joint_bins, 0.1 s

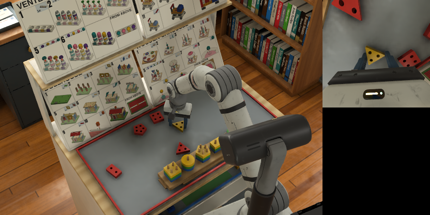R joints -7 38 100 0 41 -137, 608 71 865, 0 0 -100, 58 81 0, 54. Torso joints 480. Base. Camera -503 559 2299, 63 -24 -74, -38 -92 -3

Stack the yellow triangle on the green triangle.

128 123 129 128 132 128 115 128 128 128 128
